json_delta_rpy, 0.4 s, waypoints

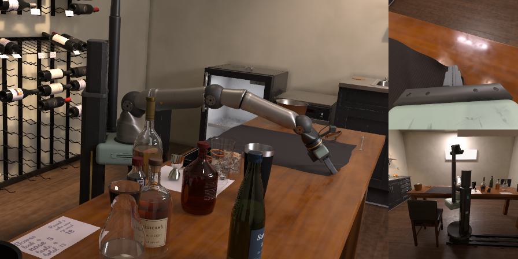R 824 -358 777, 64 -6 -76, -9 -100 0, 0. Base. Camera 69 -2072 1331, 11 97 -24, 99 -10 8

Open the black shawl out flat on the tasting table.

{"arm": {"position": {"x": 0.0, "y": 0.0, "z": 12.0}, "grip": 0.36}, "base": {"forward": 0.0, "left": 0.1, "turn_left": 0.0}}
